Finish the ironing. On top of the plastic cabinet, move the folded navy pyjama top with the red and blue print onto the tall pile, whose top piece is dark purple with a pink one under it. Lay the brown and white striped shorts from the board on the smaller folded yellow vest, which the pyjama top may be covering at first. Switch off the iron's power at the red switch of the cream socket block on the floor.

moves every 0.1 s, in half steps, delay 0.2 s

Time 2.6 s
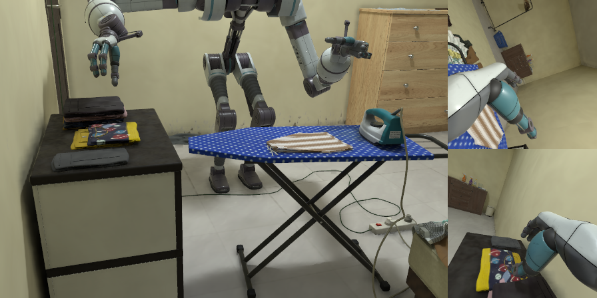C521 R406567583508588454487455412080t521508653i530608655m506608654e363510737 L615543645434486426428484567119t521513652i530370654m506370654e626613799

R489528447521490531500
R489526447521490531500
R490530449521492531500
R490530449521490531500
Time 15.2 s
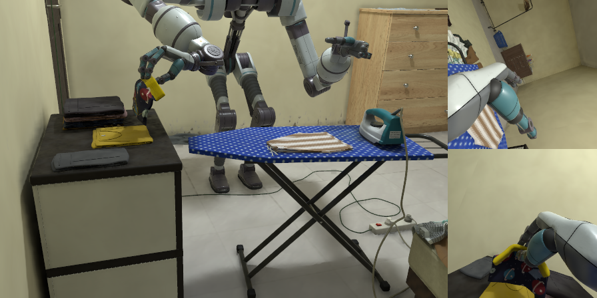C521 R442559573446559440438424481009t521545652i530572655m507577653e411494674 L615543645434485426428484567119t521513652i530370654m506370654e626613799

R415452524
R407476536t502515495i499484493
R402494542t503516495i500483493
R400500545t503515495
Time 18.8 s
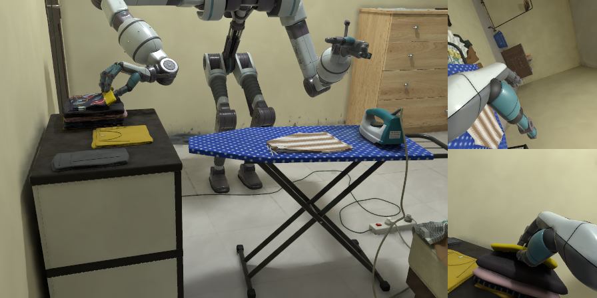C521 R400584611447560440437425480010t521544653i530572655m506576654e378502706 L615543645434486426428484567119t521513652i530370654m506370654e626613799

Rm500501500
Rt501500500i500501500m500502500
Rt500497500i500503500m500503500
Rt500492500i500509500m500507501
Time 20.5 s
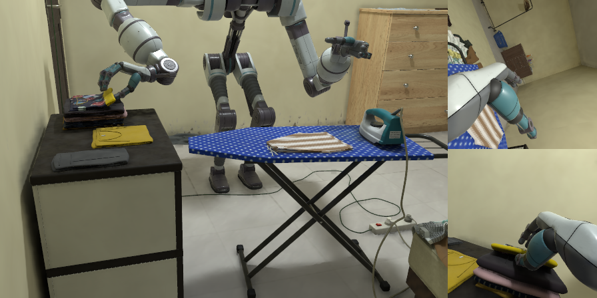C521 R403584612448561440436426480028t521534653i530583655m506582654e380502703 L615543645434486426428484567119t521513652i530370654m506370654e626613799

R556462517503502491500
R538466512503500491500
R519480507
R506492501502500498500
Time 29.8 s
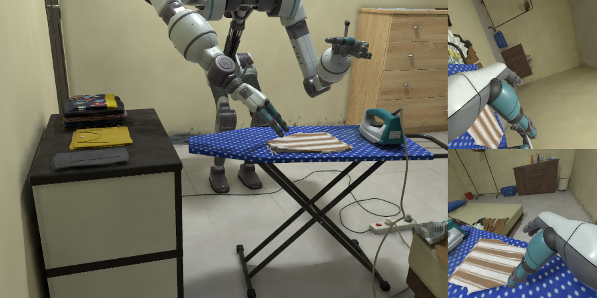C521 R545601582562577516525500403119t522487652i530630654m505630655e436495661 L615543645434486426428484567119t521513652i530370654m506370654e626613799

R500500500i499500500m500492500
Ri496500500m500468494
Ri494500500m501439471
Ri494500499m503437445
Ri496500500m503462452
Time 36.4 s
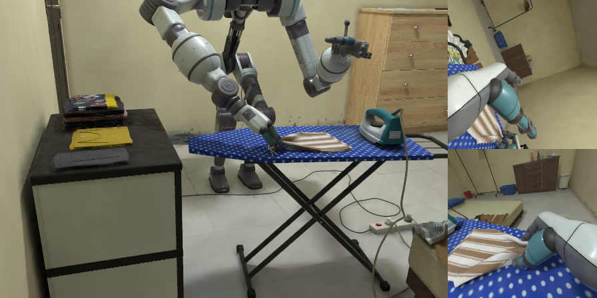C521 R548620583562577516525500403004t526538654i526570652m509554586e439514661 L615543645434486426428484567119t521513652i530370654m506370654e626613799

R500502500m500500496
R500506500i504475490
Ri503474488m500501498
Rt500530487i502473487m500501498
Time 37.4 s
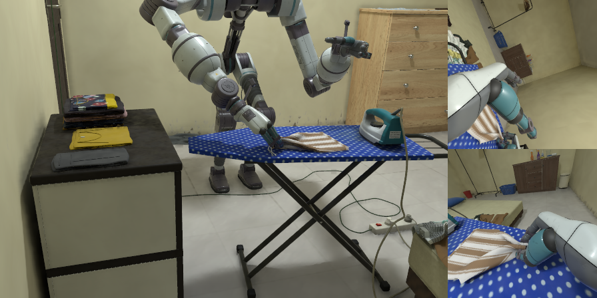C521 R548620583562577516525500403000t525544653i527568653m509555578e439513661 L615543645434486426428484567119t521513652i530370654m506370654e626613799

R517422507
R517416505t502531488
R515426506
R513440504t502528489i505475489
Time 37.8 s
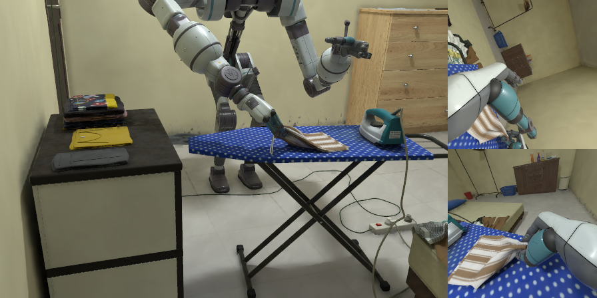C521 R551606583562577516525500403000t523544653i525568653m509555578e439499660 L615543645434485426428484567119t521513652i530370654m506370654e626613799

R511454502t501525490i504478491
R506474501t500519493i503484494m500501499
Rt500514495i502488496
R500500500502498500500t500514496
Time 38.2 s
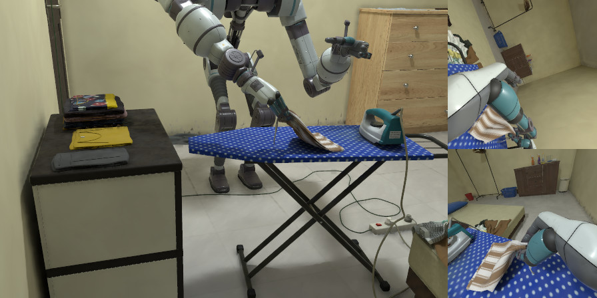C521 R554594584562577516525500403000t523544653i525569654m509555578e441489660 L615543645434485426428484567119t521513652i530370654m506370654e626613799

hold
Rm500500501
hold
hold
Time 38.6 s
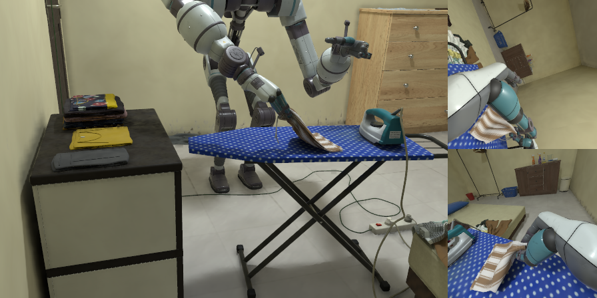C521 R554593584562576517526500403000t523543653i525569654m509556577e441489660 L615543645434486426428484567119t521513652i530370654m506370654e626613799

Rt500515495
R500492502498500502500
R497464505491502506500
R493430507481506509500
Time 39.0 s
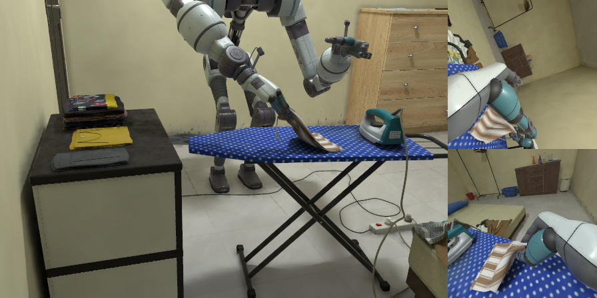C521 R554593584562577517526500403000t523543653i525570654m509556578e441488660 L615543645434486426428484567119t521513652i530370654m506370654e626613799

R487404510474506514500t500516495i502485495e459442525
R480394511470506517500t501520493i503482493e464428528
R465398510468508517500t501523492i504479492e457432533
R446406507468508517500t502526490i505476490
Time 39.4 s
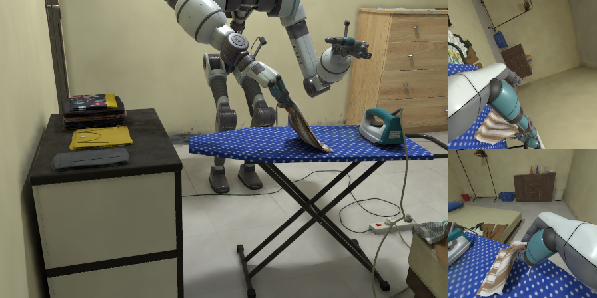C521 R552578585556583503523488403000t523543653i524570654m509556578e433477665 L615543645434486426428484567119t521513652i530370654m506370654e626613798

R424428506468508517500t502529488i505473488
R411440502468506517500t503532487i506470486
R403448502470506517500
R401450502470506517500
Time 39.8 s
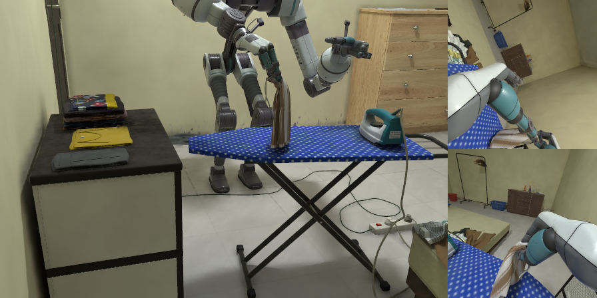C521 R539560586544587479519468407000t523545653i524569654m509556578e419469674 L615543645434485426428484567119t521513652i530370654m506370654e626613799

R401452502470508517500e426496553
R401454502470508517500e430500554
R403454500470506517500e428508556
R398460498472506517500i506469485e428518558
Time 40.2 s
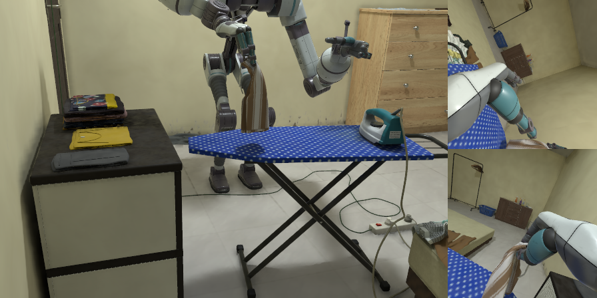C521 R517549586532585458519451415000t523545653i524570655m509556578e403469686 L615543645434485426428484567119t521513652i530370654m506370654e626613799

R395466493478506516500
R394478487484504515500
R393488479490502514500
R393498475496502513500
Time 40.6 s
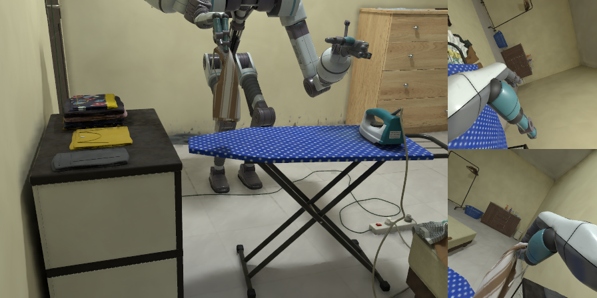C521 R495541585520579442523439424000t523545653i525570655m509556578e388473699 L615543645434486426428484567119t521513652i530370654m506370654e626613799

R394504473500502512500
R394506471502502514500e470508539
R392506471502502514500e472506539
R394508473502500512500e477502534
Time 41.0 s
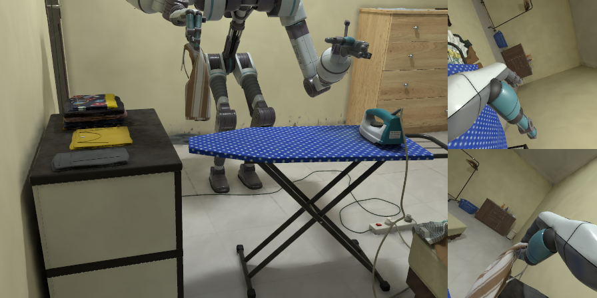C521 R472541580511579440528440425000t523546653i525570655m509556578e379477709 L615543645434486426428484567119t521513652i530370654m506370654e626613799

R400516474502502512500
R411520474504504512500
R421526476506504509500
R429528477506504509500t501528488i505471487
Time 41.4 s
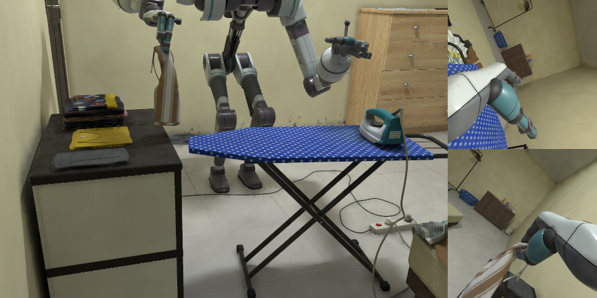C521 R449543575504581441532444424000t524545653i525570655m509556578e376477715 L615543645434486426428484567119t521513652i530370654m506370654e626613799

R434534478506506509500t501525490i505474489
R438538478506506509500t501522492i504477491
R440542477506506509500t500515495i503484494m500500499
R440544479506506509500t499514496i502485495
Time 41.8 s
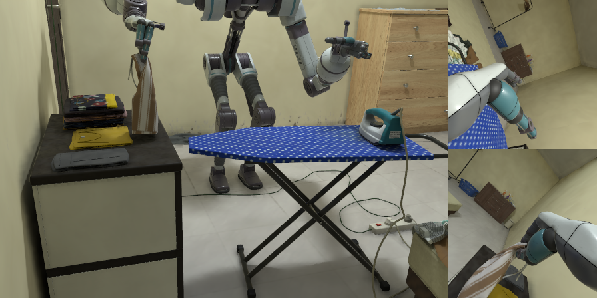C521 R434550570497583445533449421000t523545653i524570655m509556578e376477714 L615543645434486426428484567119t521513652i530370654m506370654e626613799

R440546479506506509500t499515495
R442548479506506509500m500500501
R444550481508506509500t500517494i503483494
R446552480508506509500
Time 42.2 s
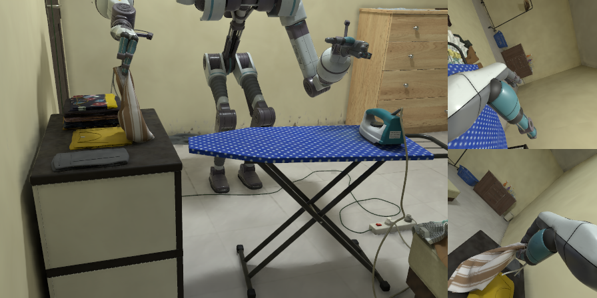C521 R421560566489585449533455417000t523544653i524570655m509556577e378478711 L615543645434486426428484567119t521513652i530370654m506370654e626613799

R446554480506506509500
R446556482505506507500t501520493i504480492
R444554483505506507500t500517494i503483494
R446552482506506509500t501520493i503480492
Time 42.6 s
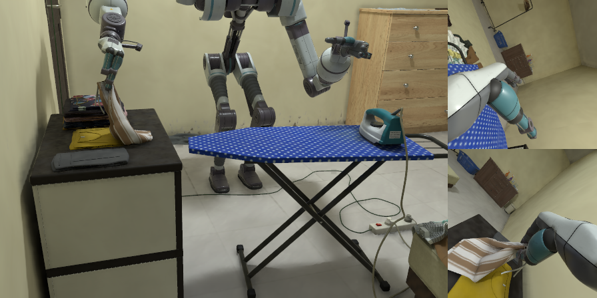C521 R409571562482587454532461414000t523544653i525570655m509556579e381480705 L615543645434486426428484567119t521513652i530370654m506370654e626613799

R451550484506506509500t501524491i503477490
R455548483505506507500t501527490i504474489
R455548485505504507500t502530488i505471487
R457548485505504507500t501527490i504474489
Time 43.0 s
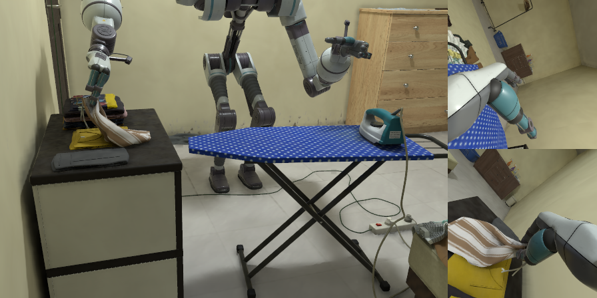C521 R397582559476588459531467411000t523544653i525569655m509556579e385484699 L615543645434486426428484567119t521513652i530370654m506370654e626613799

R459548486503504508500t501530488i504471487
R461546486503506508500t501527489i505474489
R462546488505506507500t502530488i506471487
R470538489503504506500t502534486i505468485
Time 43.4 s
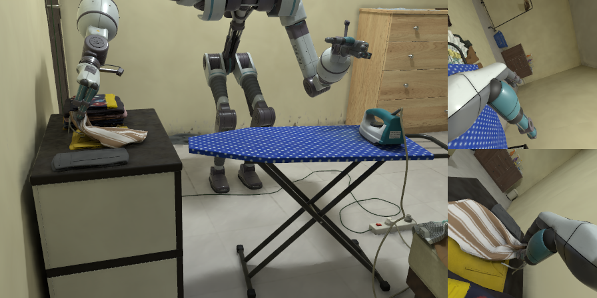C521 R388593556470588463529471409000t523544654i525569655m509556579e389490694 L615543645434486426428484567119t521513652i530370654m506370654e626613799

R483522495503502504500t502530488i506472487
Rt502528489i505475489
R500498500t500521493i503481493m500500498
Rt500517495i503485495m500500499
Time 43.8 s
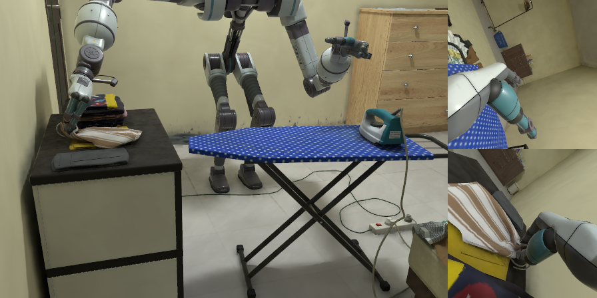C521 R383599554467588466528475407000t523544654i524568655m509556579e392493690 L615543645434486426428484567119t521513652i530370654m506370654e626613799

hold
Rt500518494
Ri502483494m500500501
hold
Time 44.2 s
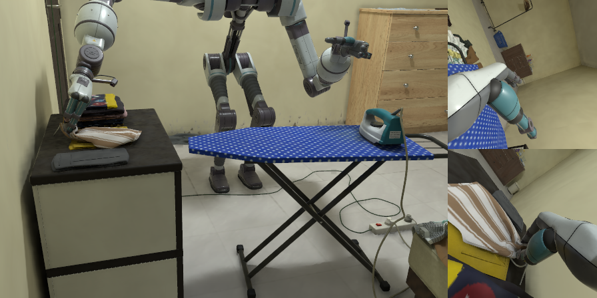C521 R382599554466588466528475407000t523544654i525569655m509556577e391493690 L615543645434486426428484567119t521513652i530370654m506370654e626613799

R500500498
hold
Rt500514495i502488495m500499501
Rt499498498i500504499m500500502
Rt499481500i498523500m500497509
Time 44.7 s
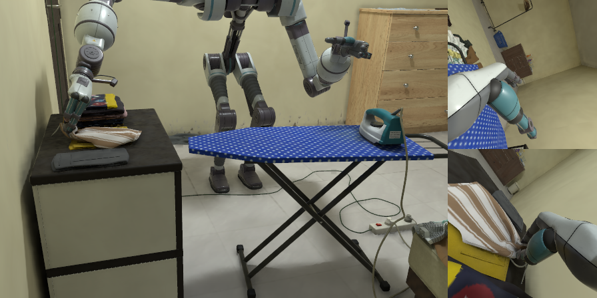C521 R382599554466588466528475407000t523544654i524569655m509556578e392493690 L615543645434486426428484567119t521513652i530370654m506370654e626613799

Rt499475500i497528500m500499512
Rt499476500i497525499
Rt500489499i499511499m500501506
Rt500497500i500502500
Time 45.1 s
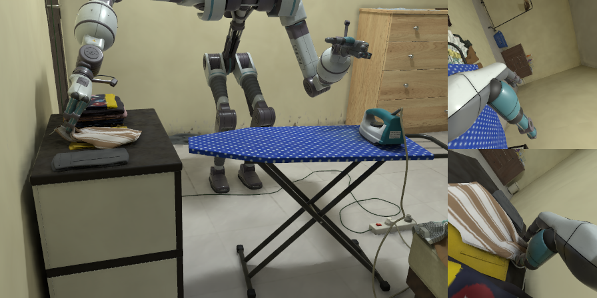C521 R382599554466588466528475407029t522524654i522593655m509554589e392493690 L615543645434486426428484567119t521513652i530370654m506370654e626613799

hold
hold
hold
hold
hold
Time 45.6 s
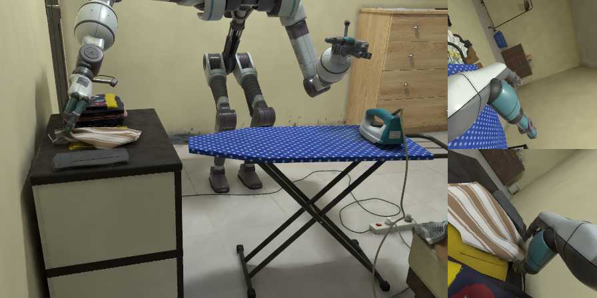C521 R382599554466588466528475407038t522518654i522598655m509555593e392493690 L615543645434486426428484567119t521513652i530370654m506370654e626613799

R500472502
R502442502e505448503
R506418501e511424506
R504414501e517420503
R504424499e520426501
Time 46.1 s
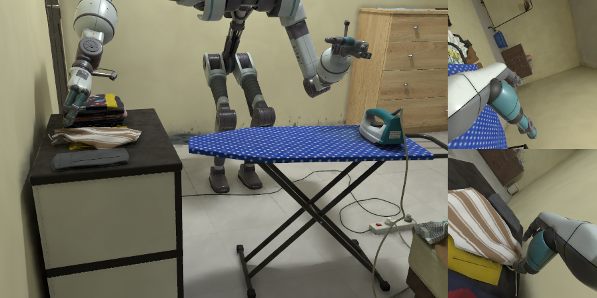C521 R383589555467588466528474408038t522518654i522598655m509555593e392484691 L615543645434486426428484567119t521513652i530370654m506370654e626613799

R500446502e518444501
R500470500e512468500
Re508486499
hold
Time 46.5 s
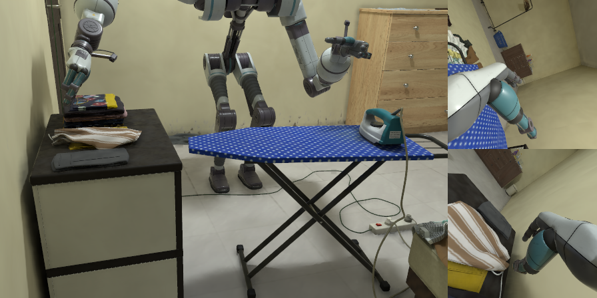C521 R384576555467588466528474408038t522518654i522598655m509555593e395473692 L615543645434486426428483567119t521513652i530370654m506370654e626613799

hold
hold
Lt522489503i501491497m500496500
Lt559453496i503475488m500480496
Lt573416475i505466479m500462488
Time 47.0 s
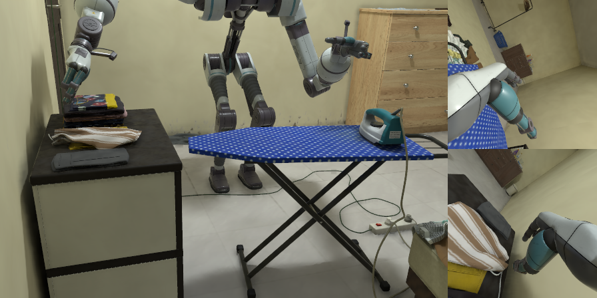C521 R384576555466588466528475407038t522518654i522598655m509555593e395472692 L615543645434486426428484567119t522513652i530370653m506370655e626613799

Lt546394450i507462469m501453477
Lt495403444i505477479
Lt473439463
Lt482477486i500497497m500492492
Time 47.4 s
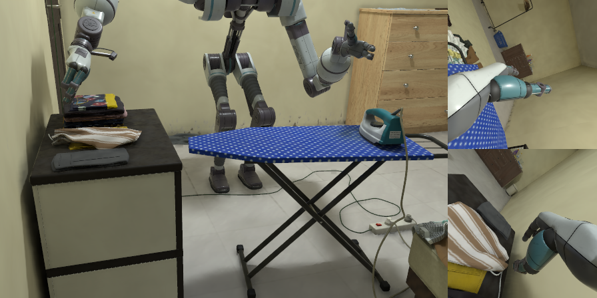C521 R384576555466588466528475407038t522518654i522598655m509555593e395472692 L615543645434486426428483567069t602416618i536329627m506324638e626613799

Lt493498501i495512512m499504504
Lt496516512i488547532m498550524
Lt486533515i489586535m500609509
Lt472548509i493592519m503615463
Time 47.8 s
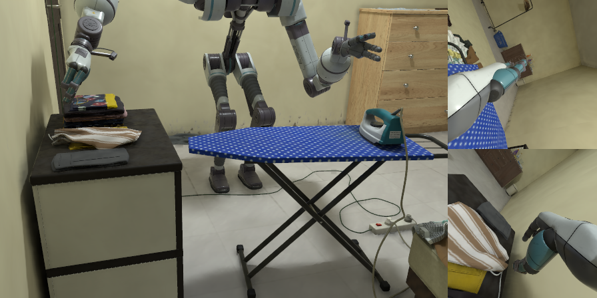C521 R384576555466588466528475407038t522518654i522598655m509555593e395472692 L615543645434486426428484567032t577378597i534331629m506318633e626613799

Lt461553496i500569501m503573440
Li502536495
Lt483520495i502515496
Lt492504494i501506498m500501496
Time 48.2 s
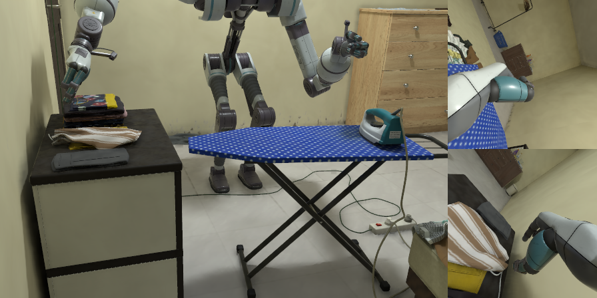C521 R384576555466588466528475407038t522518654i522598655m509555593e395472692 L615543645434486426428484567000t543433607i525432656m508444602e626613799

R500498502498500500500t500499500i500501500 L503500504502500498500t497500496
R507484503496500499500t500495500i500505500 L514504522505496491500t499499495
R515470508493500495500t500492500i500508500 L528508546510492484500t499498497
R524454510491500493500t500490500i500510500 L541512566515490477500
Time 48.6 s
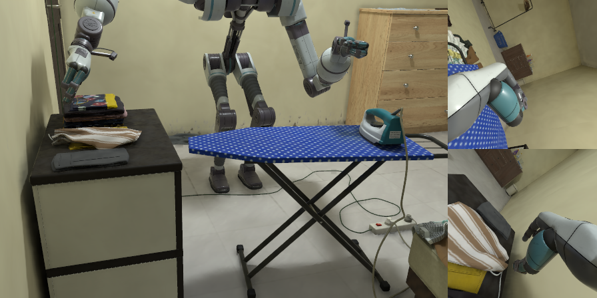C521 R384576555466588465528474408039t522517654i522599655m509555593e394472693 L616543646434487426427484567000t531447603i526440654m508446594e627613800

R526446512489502492500t500489500i500510500e472486537 L549514577518488473500t499498498
R528442512487502492500t500489500i500511500e470490537 L549516579519488470500
R530442511487500492500t500489500i500511500e466496542 L549518579521488468500
R531444513486500490500t500489500i500511500e464504542 L549518579521486468500
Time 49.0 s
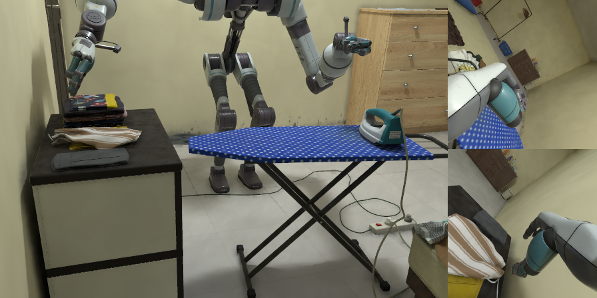C521 R389566556470586459526466410057t521505654i521611655m509555593e388470701 L625547660440506420420491559000t530447602i526441653m508446594e635608816

R533444517484500490500t500489499i500510499 L549516579519486470500
R538448522484502490500t500491498i500508498 L547516577519486470500
R540452524486502490500 L547518577519488468500e526456585
R543456527486500490500t500497499 L546524573519488468500e519456582
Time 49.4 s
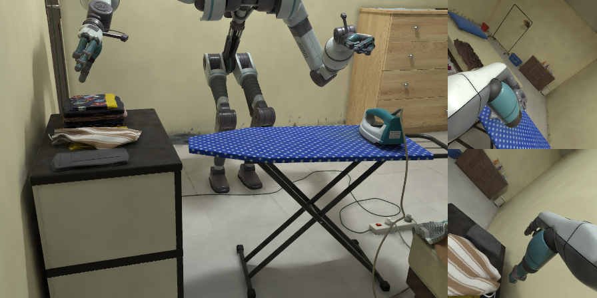C521 R396554559475583450523454414080t521490653i521626654m509555593e380472711 L637552676453530417413502550000t530447601i526441653m508446594e642601834

R546460531484500490500 L545528568519486470500e510462573
R546466533484500490500 L539540554521486470500e495476558
R548470535487500492500 L533552539521486470500e486488541
R550472534487502492500 L526570524519486470500e474504527
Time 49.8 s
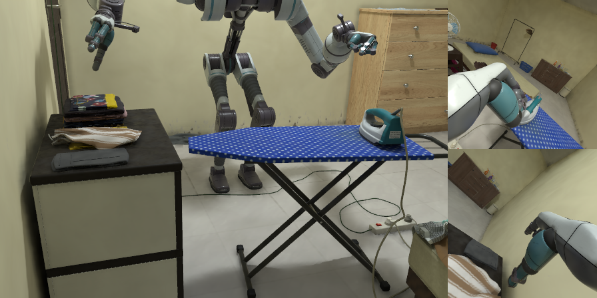C521 R406544565481578441518444419084t521486652i521627654m509555593e372479720 L647558691470549418411515542000t530447601i526441653m508446594e644593849

R551472536486502490500 L522582513519486470500e466518514
R549474537486500490500i500503499e479560530 L521588505519484468500e460526501
R549474537487500492500e482560525 L518590499519484468500e457530495
R551474536487502492500e487540520 L516594497519486470500
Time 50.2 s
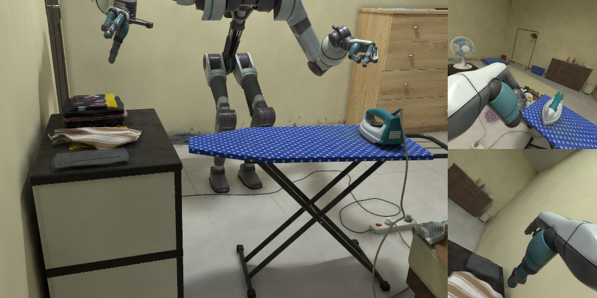C521 R417538572485573434514435425084t521486652i521627654m509555593e367490727 L654574696490565425412529537000t530447601i526441653m508446594e638595853

R551474538486502490500e494520513 L516596497519486470500
R551472538484500490500 L516596499521486470500
R549474537485500492500 L516594499519486470500e447534484
R549474537487500492500 L516594499519486470500e448534482
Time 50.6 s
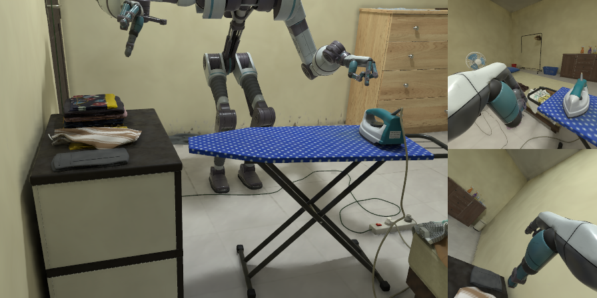C521 R428532580489567426508427432085t521486652i521629653m509555593e365496731 L659594696514574434416544532000t530447601i526441653m508446594e627602852

R551474536486500490500 L516596497519486470500e448532480
R551472536486502490500 L518596497519486470500e447530476
R548476535487502492500 L518596497519486470500e451528474
R542480532489500494500 L516594497519486470500e455526471
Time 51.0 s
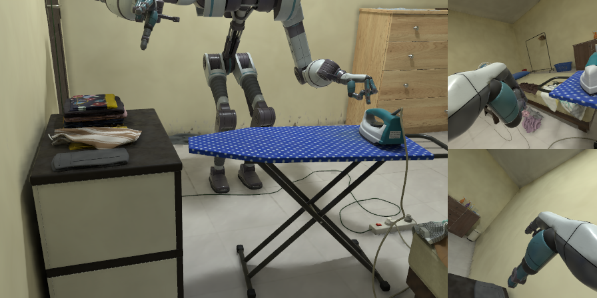C521 R439525587493559420503419441085t521486652i521629653m509555593e365498731 L663614696537577448424557532000t530447601i526441653m508446594e616609848

R537480526489500494500 L514590498518486473500e463522470
R532482521491500493500 L512574498515488477500
R525488516493500495500 L510556498511492482500
R511492508 L506530499
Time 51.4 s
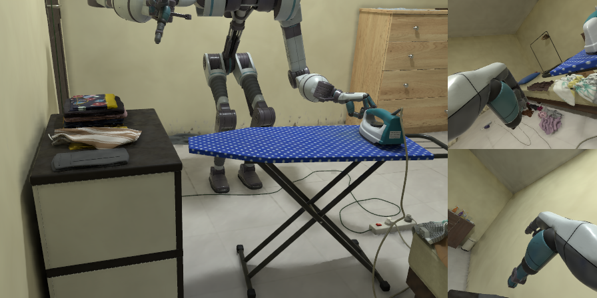C521 R448521593495552415499415448085t521486652i521629653m509555593e365507731 L668633696557573462434568533000t530447601i526441653m508446594e608613841

hold
L500500502500500500500
hold
R500502500
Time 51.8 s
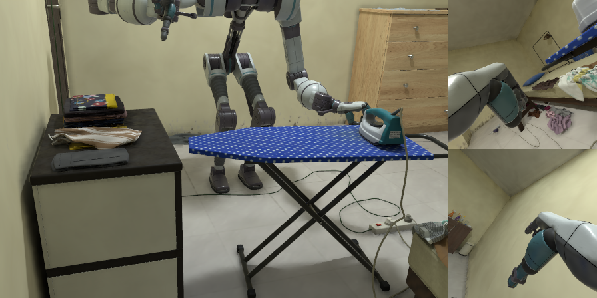C521 R451519595496551414497414450085t521486652i521629653m509555593e365510730 L669639696562571466438571534000t530447601i526441653m508446594e607614840

hold
hold
R500502500 L500502500
R500510498e502520498 L500510500e502508500
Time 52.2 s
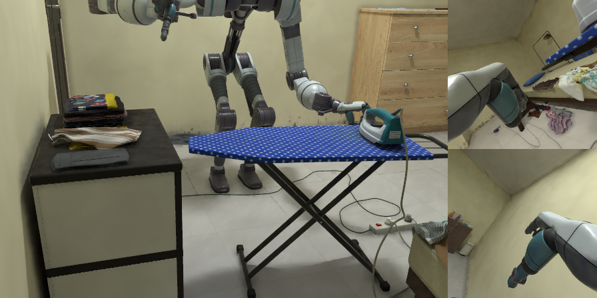C521 R451519595496551414498414450085t521486652i521629653m509555593e365510730 L669639696562571466438571534000t530447601i526441653m508446594e607614840

R500522498e502532498 L500522500e502520500
R502536498e502538498 L500534502e502532500
R502544500e502558498 L500542502e500538500
R502554500e504602501 L500554500502500500500e498542498
